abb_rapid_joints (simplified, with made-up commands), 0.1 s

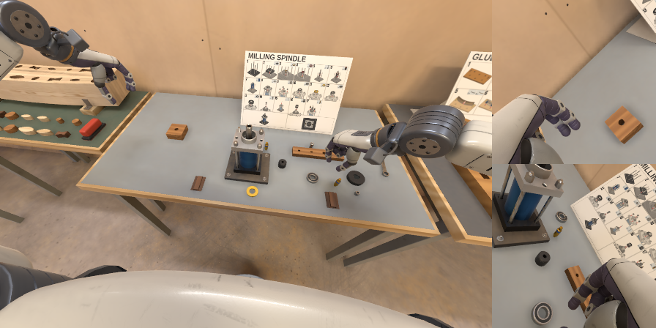R joints 104 69 -107 126 76 -49 25, 473 -208 142, 0 0 -100, 80 60 0, 11, tips 15 28 124, 15 66 125, 7 44 75, -10 40 66, -21 39 59. L joints 87 75 -68 91 86 -73 6, 570 452 258, 0 0 -100, -99 17 0, 61, tips 15 -9 124, 24 -84 125, 6 -85 125, -10 -40 66, -22 -39 60. Torso joints 604. Camera 124 9 548, 61 8 -79, 13 -99 0
T_ROB_R: MoveAbsJ [103.6,69.2,-106.9,126.3,76.4,-49.4,25.5], v10, fine, tool0;
T_ROB_R: g_MoveTo 11.3;
T_ROB_R: Set_thumb [15.0,28.3,124.2];
T_ROB_R: Set_index [15.4,65.6,125.1];
T_ROB_R: Set_middle [6.6,43.5,74.8];
T_ROB_R: Set_ring [-9.9,40.1,66.0];
T_ROB_R: Set_little [-21.5,39.3,59.2];
T_ROB_L: MoveAbsJ [87.3,75.3,-68.0,91.5,85.9,-72.8,6.1], v10, fine, tool0;
T_ROB_L: g_MoveTo 60.8;
T_ROB_L: Set_thumb [15.1,-8.9,124.2];
T_ROB_L: Set_index [23.5,-84.4,125.4];
T_ROB_L: Set_middle [6.5,-84.8,125.3];
T_ROB_L: Set_ring [-9.8,-39.8,65.9];
T_ROB_L: Set_little [-21.5,-39.3,59.9];
Set_torso [604.0];

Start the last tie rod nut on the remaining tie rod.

T_ROB_R: MoveAbsJ [101.5,73.6,-107.4,122.2,88.1,-45.9,2.1], v200, fine, tool0;
T_ROB_R: g_MoveTo 10.9;
T_ROB_R: Set_thumb [15.1,28.1,124.2];
T_ROB_R: Set_index [15.3,65.9,125.1];
T_ROB_R: Set_middle [6.6,43.5,74.7];
T_ROB_R: Set_ring [-10.0,40.2,65.9];
T_ROB_R: Set_little [-21.3,39.5,59.0];
T_ROB_L: MoveAbsJ [87.3,75.3,-68.1,91.5,85.9,-72.8,6.1], v10, fine, tool0;
T_ROB_L: g_MoveTo 60.5;
T_ROB_L: Set_thumb [14.9,-8.4,124.2];
T_ROB_L: Set_index [23.3,-85.0,125.4];
T_ROB_L: Set_middle [6.5,-84.7,125.2];
T_ROB_L: Set_ring [-9.9,-39.7,65.9];
T_ROB_L: Set_little [-21.3,-39.3,59.9];
